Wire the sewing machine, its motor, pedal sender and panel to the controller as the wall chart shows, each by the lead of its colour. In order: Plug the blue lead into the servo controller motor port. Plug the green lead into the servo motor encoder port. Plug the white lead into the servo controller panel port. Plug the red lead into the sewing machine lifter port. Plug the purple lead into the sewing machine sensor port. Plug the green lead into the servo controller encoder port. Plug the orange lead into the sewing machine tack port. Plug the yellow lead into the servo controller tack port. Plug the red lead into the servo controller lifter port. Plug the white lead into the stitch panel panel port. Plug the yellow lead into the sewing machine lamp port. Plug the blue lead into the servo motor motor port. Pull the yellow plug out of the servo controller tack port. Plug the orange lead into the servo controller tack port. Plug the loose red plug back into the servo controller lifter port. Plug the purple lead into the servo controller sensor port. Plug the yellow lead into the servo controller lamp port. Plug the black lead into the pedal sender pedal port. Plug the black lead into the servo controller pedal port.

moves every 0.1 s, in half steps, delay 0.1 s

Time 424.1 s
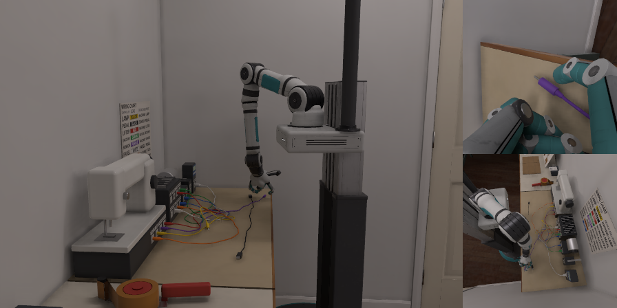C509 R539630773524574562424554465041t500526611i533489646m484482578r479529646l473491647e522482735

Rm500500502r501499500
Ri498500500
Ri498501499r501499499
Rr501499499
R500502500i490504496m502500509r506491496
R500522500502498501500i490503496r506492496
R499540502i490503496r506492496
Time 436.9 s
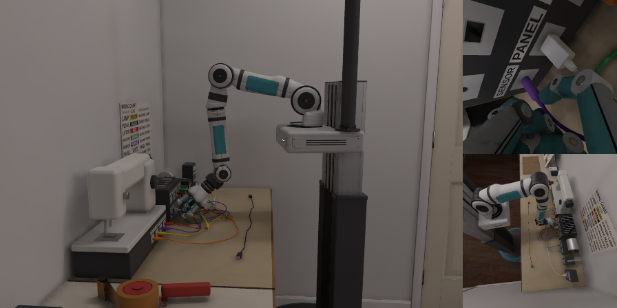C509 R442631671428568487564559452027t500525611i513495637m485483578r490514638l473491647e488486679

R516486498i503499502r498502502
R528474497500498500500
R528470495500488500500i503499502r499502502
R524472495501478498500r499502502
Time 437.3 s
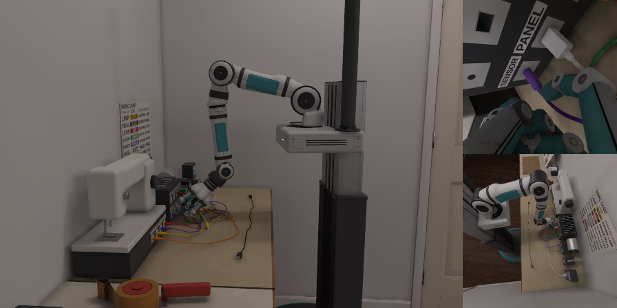C509 R446627670428568485566559454029t500526611i516494639m485483578r488516640l473491647e489482680

R522476495501470498500i503499502m501500503r499502502
R523478493501464498500r499502501
R521480492501462498500i503499501m501500503r498502501
R519482491501460498500i503499501r498502501
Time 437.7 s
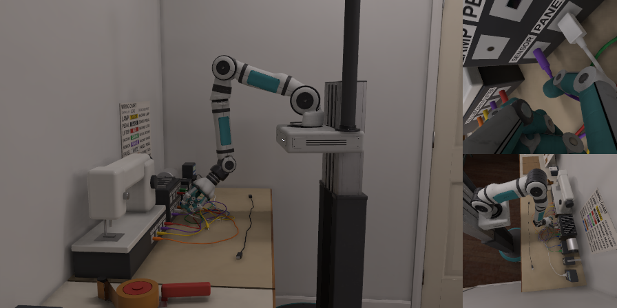C509 R451622668435569469576559472031t500526611i519494641m485483577r487518642l473491647e493477687

R519482491501460498500i503499501r498502501
R519484493501462498500i503499501r499502501
R519484493499462497500r499502501
R519486493501462498500i503499501r499502501
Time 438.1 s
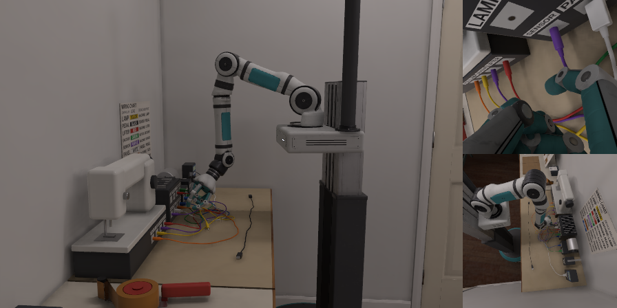C509 R455619665447571453582558495032t500526611i522493642m485483577r485520643l473491647e496473692

R522488490501462498500r498502501
R522490490501462498500i503499501r498502501
R522490490501462498500i503499501m501500503r498502501
R522492490501462498500r499503501
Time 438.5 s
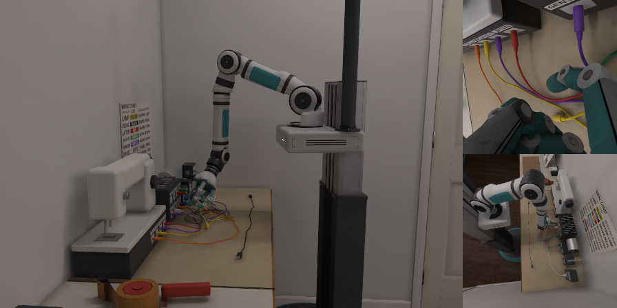C509 R460617663463572441580557518034t500526611i525492643m486483576r484522644l473491647e498471695

R522496490501462498500i503499501m501500503r499503501
R522498490503462499500i503499501r499503501
R522502490503462499500r498502501
R523504488501462498500i503499501r498502501
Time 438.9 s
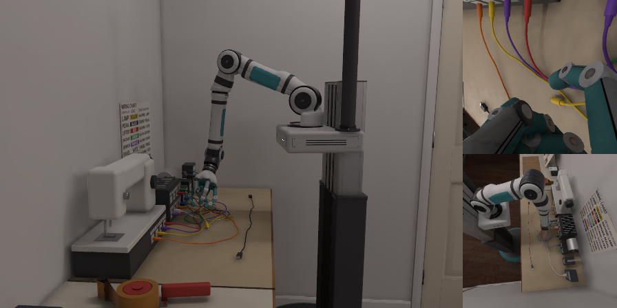C509 R464617661479573435574556538036t500526611i528491644m486483577r483525645l473491647e498471695

R522510490500462500500i503499501r498502501
R519514491502462501500
R516520494503464499500i503499501r499502501
R512520497503468499500i503499501m501500503r499502500
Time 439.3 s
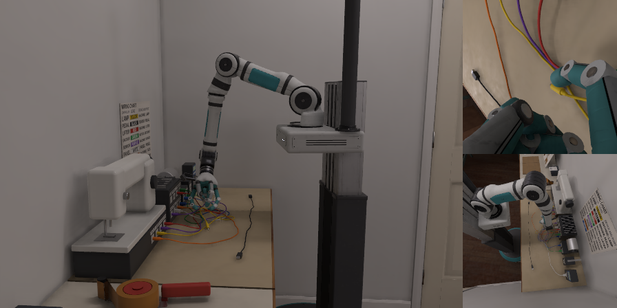C509 R469619659498574432560555558038t500526611i531490645m486483576r481527646l473491647e496474693

R510520498502472501500
R506518496500478500500i503499501m500500503r499501500
R503518497500486500500i503499501r499502500
R504518500
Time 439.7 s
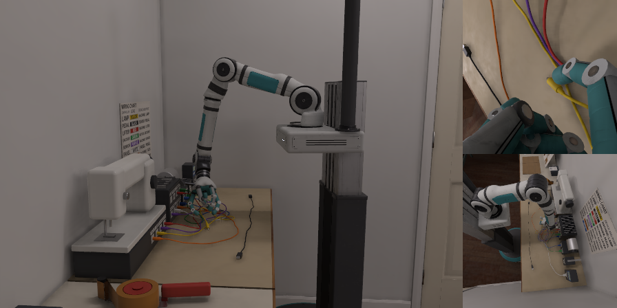C509 R470625658511574434548554569039t500526610i534489646m486483576r480528646l473491647e492481691

R504512500500498500500i502499500r498502500
Ri502500500
Rr498502500
hold
R502498501502500501500m500500502
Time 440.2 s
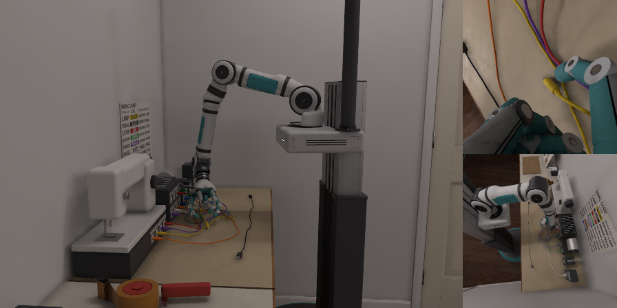C509 R471626658512574434547554569041t500526611i536488646m486483576r478531646l473491647e492482691

R502498501512500503500m500500502
R502498496524498504500
R505496494530498507500
R504498495530498507500
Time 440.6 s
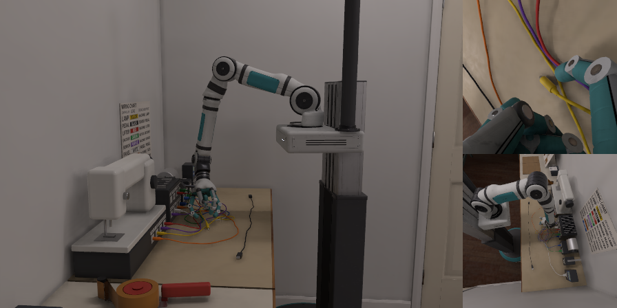C509 R471626657510583445545545577042t500526610i537488646m485483576r477532646l473491647e493476686

R504498495531500505500
R502498495528500506500
R502498496518498504500
hold
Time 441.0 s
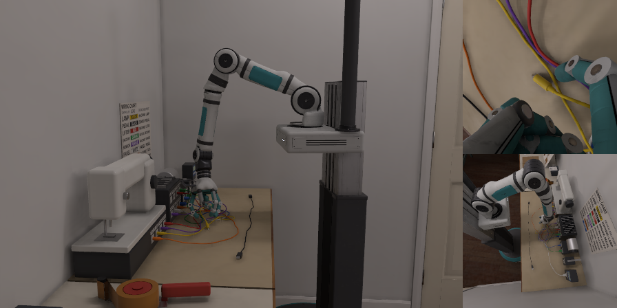C509 R471627657507592462543532584042t500526610i537488646m485483575r477532646l473491647e494471678

R501498503500500500500m500500502
Rm500500502
hold
hold
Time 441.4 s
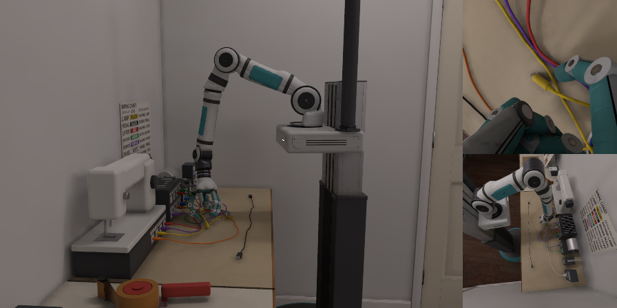C509 R471627657507592462543532584042t500527610i537488646m485483575r477532646l473491647e494471678

hold
R503500499
hold
R504500502
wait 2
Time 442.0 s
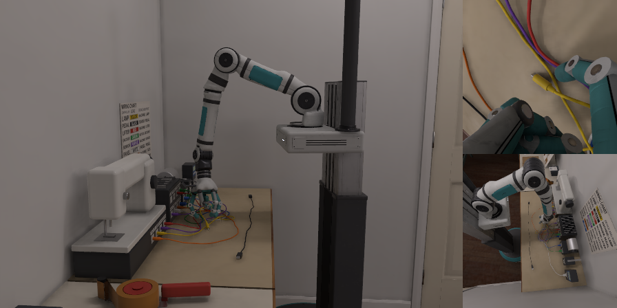C509 R471627657507592462543532584042t500526610i537488646m485483575r477532646l473491647e494471678

Rm500500502
Ri499500501
Ri499500500r500499500
Ri498500500r501498500
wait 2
Ri498501500r501499500
Rr501499500
hold
Ri498501500m500500502r501499500
Rr501499500
hold
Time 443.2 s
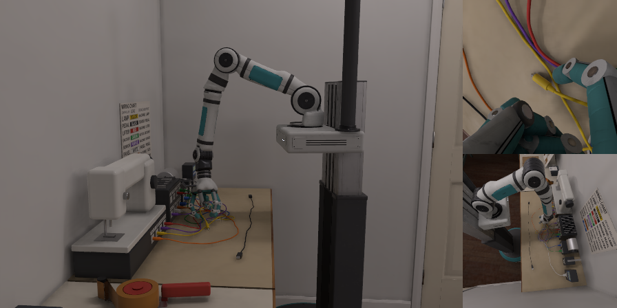C509 R471627657507592462543532584040t500527609i532490647m485483575r479528646l473491647e494471678

Ri498500500r501499500
Rr501499500
R502512501i490503496m502500509r506491496
R501534498i490503496r506491496
R501544498i490503496m502500509r506492496
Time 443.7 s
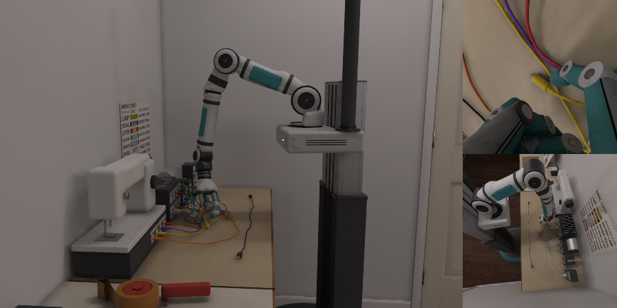C509 R471630657507592462543532584035t500526611i525492644m485483576r484522644l473491647e492474678

R502534501i490503495m502500509r506492495
R502520501i491503495r506492495
R502512501i491503495m502500509r506492495
R502508501i491503494m502500509r506493494
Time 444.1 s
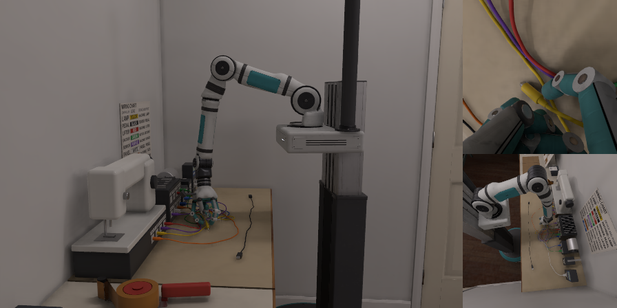C509 R471636657507592462543532584027t500526611i514495639m485482577r490513638l473491647e490479678

R501506503i491503494m502500509r505493494
R501506503i492503494r505493494
Ri492503494r505493494
Ri492504493m502500509r505494493
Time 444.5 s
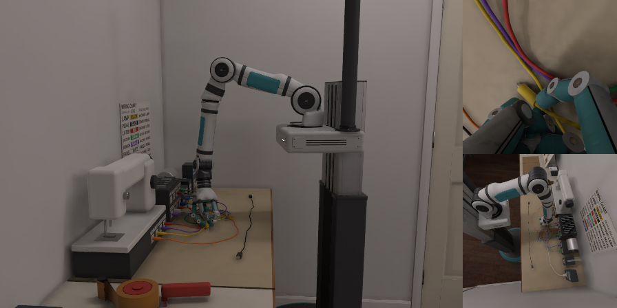C509 R471638657507592462543532584024t500526611i508496635m485482577r493508634l473491647e490480678

hold
R503496499r506495494
R501492498i493505494
R500486500
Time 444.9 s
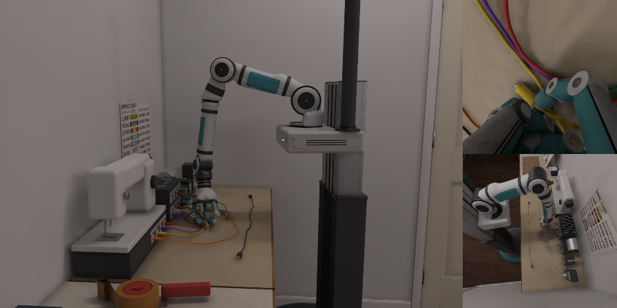C509 R471637657507592462543532584024t500525612i508496634m485482578r493507633l473491647e490480678

R501480503
R504474502
R504472502
R504478502
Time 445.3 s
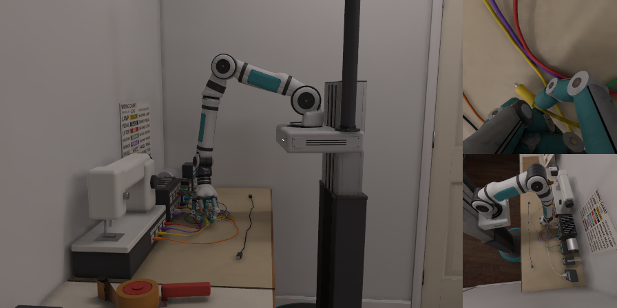C509 R471632657507592462543532584024t500525612i508496634m485482578r493508633l473491647e492476678

R502488501
hold
hold
hold
R502490501500506500500m503502515
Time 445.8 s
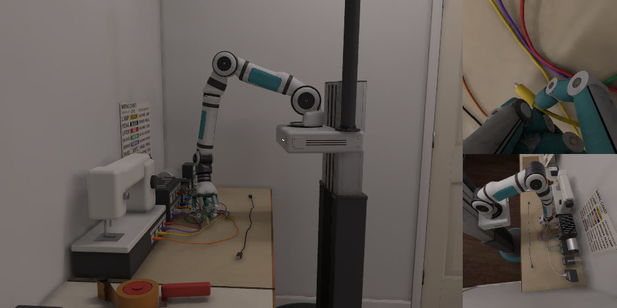C509 R471631657507592462543532584024t500525612i508496634m485482578r493508633l473491647e492475678

R499480502498512499500
R499474502498520499500
R499476502496526500500
R500474504496532500500
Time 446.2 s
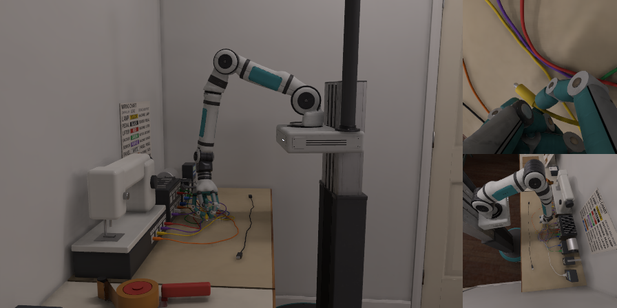C509 R471627657503592460552532579024t500525612i508496634m485481579r493508633l473491647e494470679

R499474506494536499500
R499472506493538501500
R499474506495538502500
R499476508495538502500
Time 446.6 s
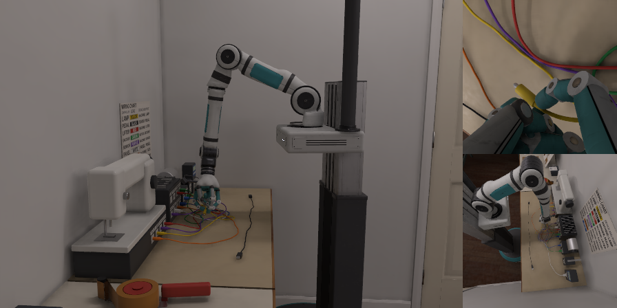C509 R470622657494590457569535563024t500525613i508496634m485481579r493508633l473491647e497467681

R500478509495536502500
R498478510495536502500
R498478510495538502500
R495480511497538503500
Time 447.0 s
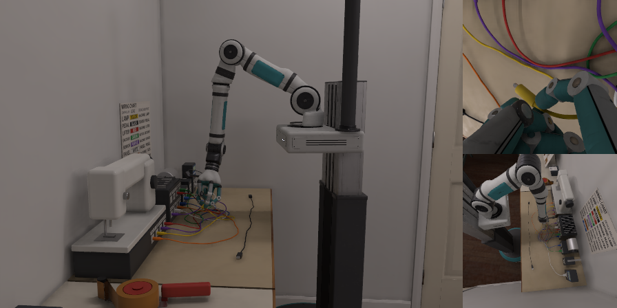C509 R469618659481588457583538541023t500525612i508496634m485482580r493508633l473491647e500462682

R495482511497538503500
R493482510496536505500
R492482512496536505500
R490486513496538505500
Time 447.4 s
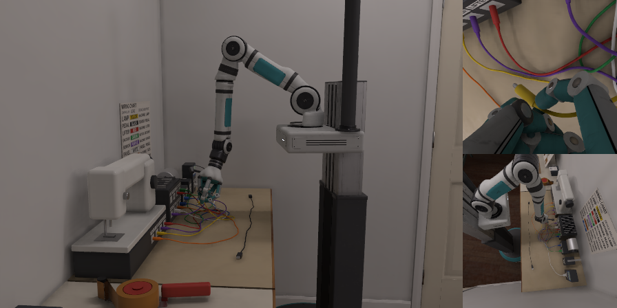C509 R467614661467587462590541515024t500525613i508496634m485481579r493508633l473491647e502459682

R490488513496538505500
R487490514498538505500
R485492513498538504500
R482494511498538505500
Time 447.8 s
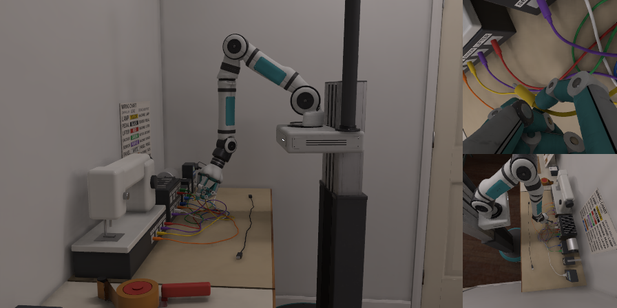C509 R464611665454584472589544486023t500525612i507496634m485482580r493508633l473491647e503457680

R482496511498536505500
R482500511498536505500
R480500511498538505500
R478502510499538506500
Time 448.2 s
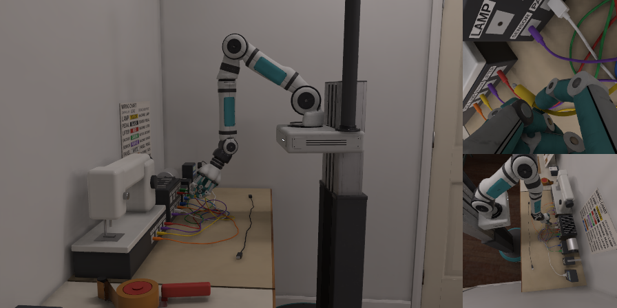C509 R459611667445582484580546462023t500525613i507496634m485481580r493508633l473491647e501458676

R477506507500538504500
R478506505500536504500
R478506505500532504500
R478506505500524504500
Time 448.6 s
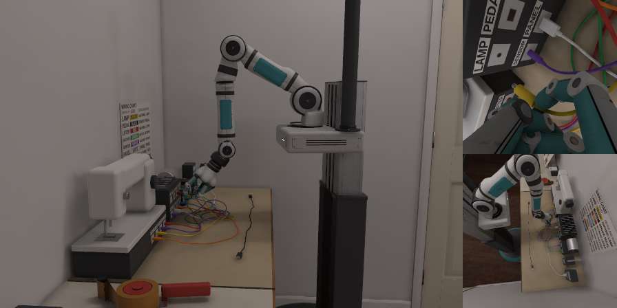C509 R454612669440580499565548442023t500525613i507496634m485482580r493508633l473491647e499461669

R479508504501516503500
R479508504501510503500
R483508503
R490504502
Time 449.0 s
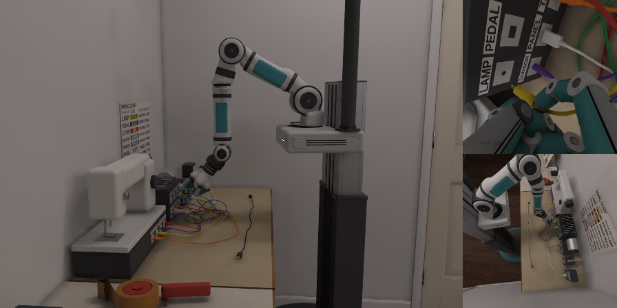C509 R449614670439579506558550435023t500525613i507496634m485482580r493508633l473491647e498463667

hold
hold
hold
hold
hold
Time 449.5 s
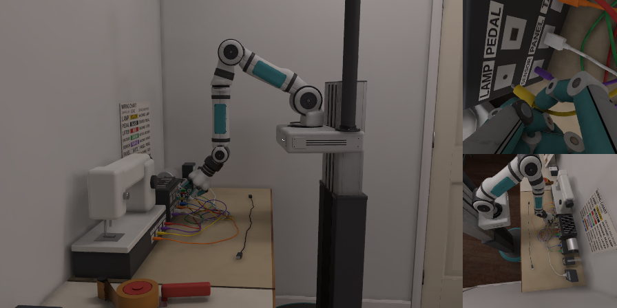C509 R448615670439579506557550435023t500525613i507496634m485482580r493508633l473491647e497464667

R501498503
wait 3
R496500500
R490502502501500498500
R488504501
R488504501
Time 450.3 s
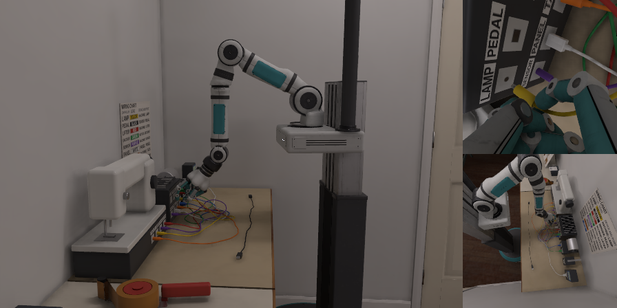C509 R446615670439579507558550435023t500525613i507496634m485482580r493508633l473491647e497465667

R490502502
R490498502
R493498501
R495498502
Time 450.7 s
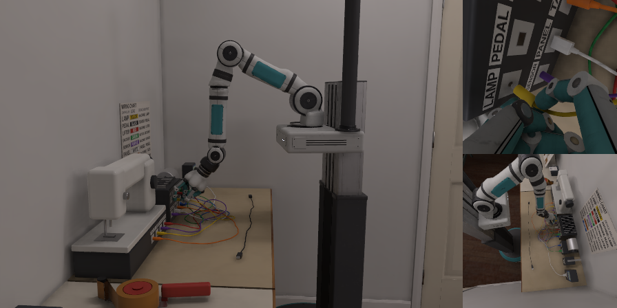C509 R443616670439579507558550435023t500525613i507496634m485482580r493508633l473491647e496465667

R494498504
R492498503
R488496501
R486496502
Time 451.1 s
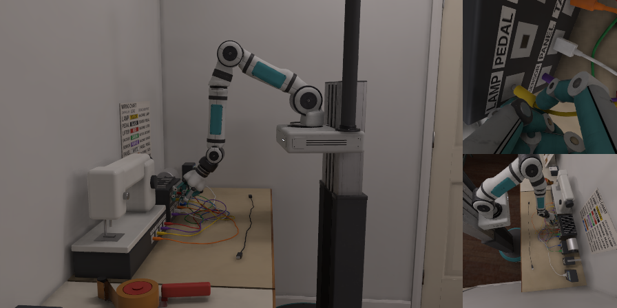C509 R442616671440579507558550435023t500525613i508497634m485482580r494509633l473491647e496466667

hold
hold
R493496501
hold
hold
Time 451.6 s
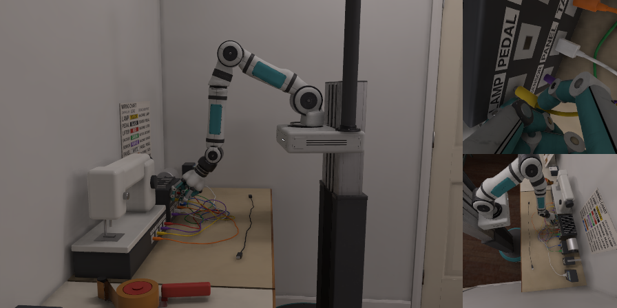C509 R442616671440580507558549435023t500525613i509498634m485482580r495510633l473491647e496466667

R489494504499488508500
R485494504499476517500
R480494504500470520500
R479492504498468519500
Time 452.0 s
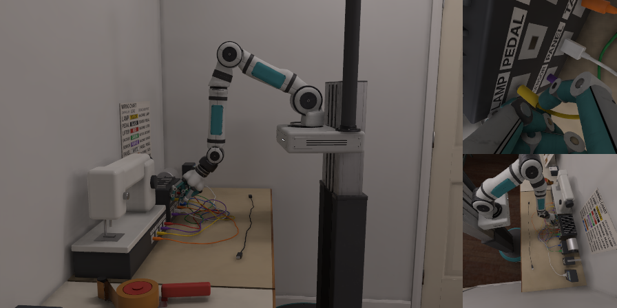C509 R441616671434576500561553442024t500525614i510499635m485482580r496511633l473491647e495468672

R477492503497474516500
R479492504499484513500
R480490504500492509500
R482490505499496506500i489498494
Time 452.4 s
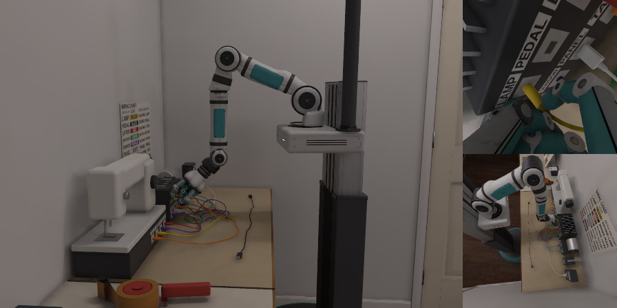C509 R439615671430570489565558451024t500525613i511502634m485482581r494511633l473492646e494470677

R483496503l498497501
R482500501i490496495r506491494l497496501
Ri489498494r505491494l496495501
R485496500
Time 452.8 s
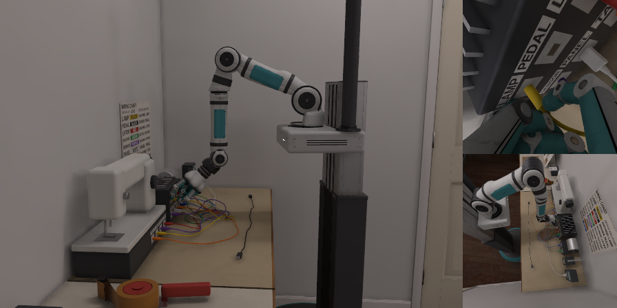C509 R439615671429569488565559452024t500525614i511502634m485482580r494511634l474492646e494471677

R491496500
R501498498
R505498498
R507498499l501501501
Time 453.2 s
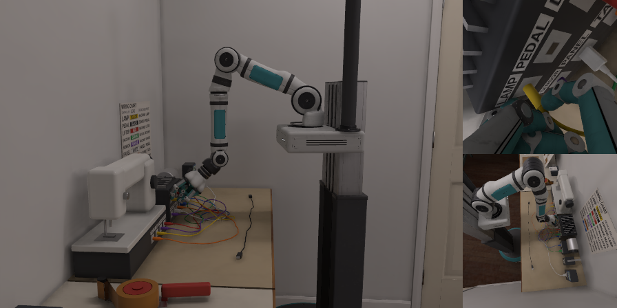C509 R439615671428569488565559452023t500524613i511500635m485482581r493509633l472489646e494471677

Ri490502493r506495495l502504500
hold
Rl501501499
hold
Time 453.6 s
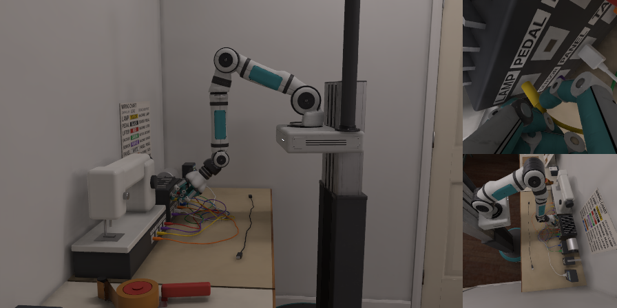C509 R440615671428568488564559452023t500525613i510499635m485482580r493507633l473492647e494471677

Rm501500503l500499500
R504498500i493502495r504498497
R507498499m501500503r504498498
R509498500m501500503
R509498500
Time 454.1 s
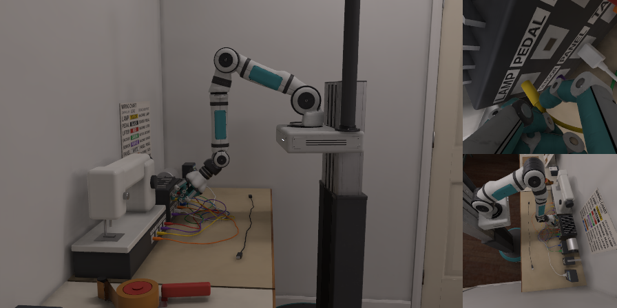C509 R440615670428568488564559452023t500525612i510499635m485482579r493507634l473491647e494471677

hold
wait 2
Ri501500500m501500503r499501500
Ri501499500r500501500
R506498501i501498500m501500503r501502500
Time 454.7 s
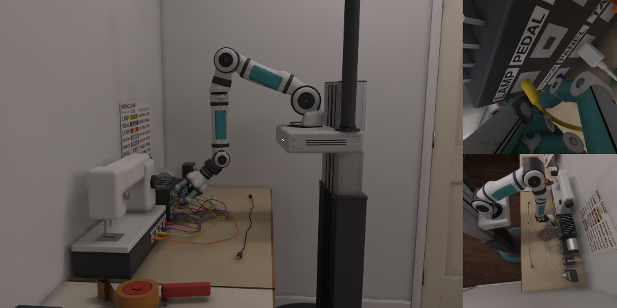C509 R441615670428568488564559452023t500525612i511498636m485482577r492507634l473491647e494471677

Rr501502500
Ri501499500r500501500
Ri502499502r499502502
Ri502499502
Ri502499502r499502502
Ri502499502r499502502
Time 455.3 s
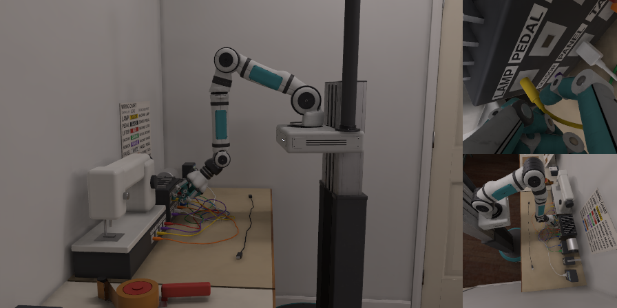C509 R441615670428568488564559452025t500525612i513496637m485482577r492510635l473491647e494471677

Ri503499502r499502502
Rm501500503r499502502
Ri503499502r498502502
R504496502i502499501m500500502r499502501
R514486504500502500500i502499501r499502501
R529474509500508500500i502499501m500500502r499502501
R544464524500516500500i502499501
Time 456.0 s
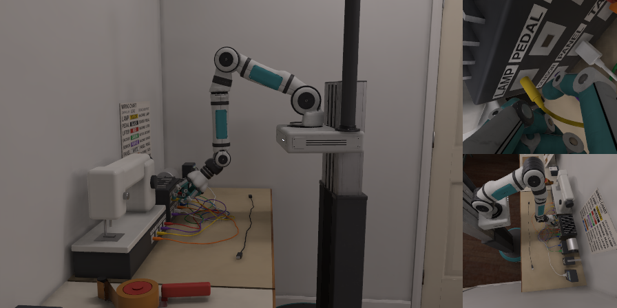C509 R443613671428568489564559451027t500526611i517494640m485483577r490514638l473491647e495468677

R554462542500526500500i502499501r499502501
R555468558501532498500i502499501r499502501
R556476565499536497500i502499501r499502501
R555482568499538497500i502500501m500500502r498502501
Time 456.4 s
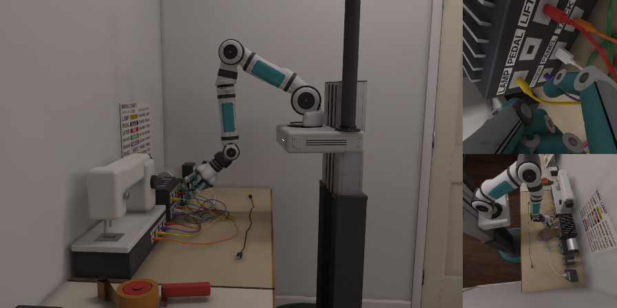C509 R454607680428569503554559440029t500526611i519493641m485483576r489516639l473491647e500461679

R553486568501540498500i502500501
R549490566501538498500i502500501
R548492563501538498500i502499501r499502501
R546496563501540498500i502499501r499502501
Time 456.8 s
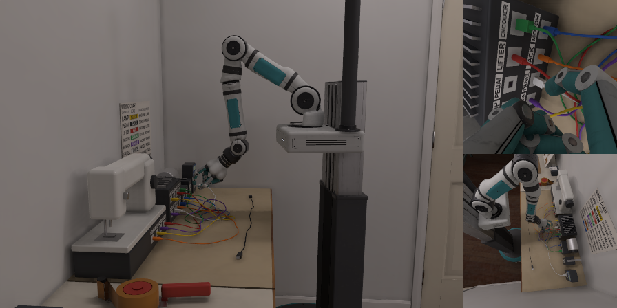C509 R464604693431570520538558428030t500526610i521493642m485483577r488517640l473491647e502459682

R545498560501540498500i502499501r499502501
R544498559501538498500i502499501r498502501
R544498559498538499500i502499501
R544500559498538499500i502499501
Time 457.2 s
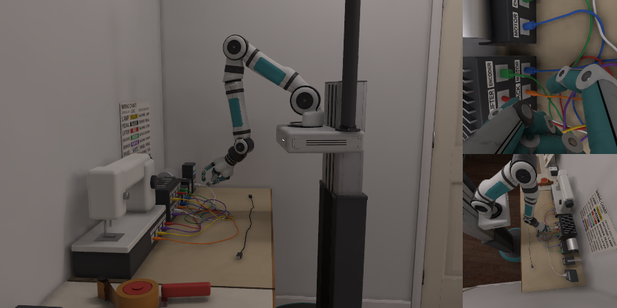C509 R474604707440571538517557420032t500526611i523492643m485483576r487519641l473491647e504458685

R544502559501538498500i502499501r499502501
R544504559501538498500i502500501r499502501
R544502559498540499500i502500501m500500502r499502501
R545502560498540499500i502500501m500500502r499502501
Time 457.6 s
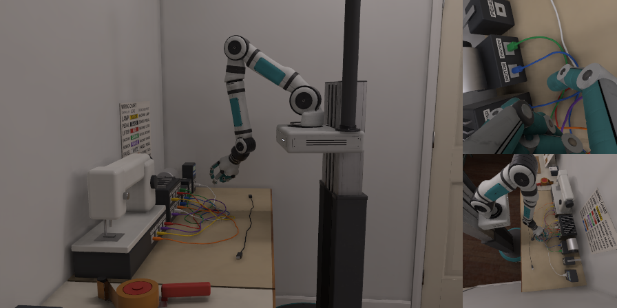C509 R484604721455572553492556418034t500526610i526492644m485483576r485521642l473491647e505458691

R547504561499538497500i502499501r498502501
R548508563499538497500i502499501
R547510565498538499500r498502501
R548512570500538500500i502499500
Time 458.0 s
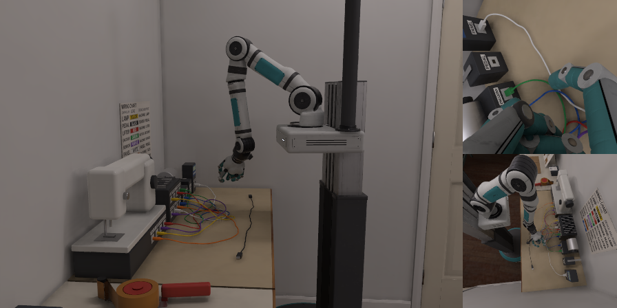C509 R494606734473573562470555422035t500526610i528491645m485483576r483523643l473491647e508459699

R551516571498538499500r499502501
R554522575498538499500r499502501
R557526578498536499500i502500501r499502501
R559532579501526498500i502499501m500500502r499502501
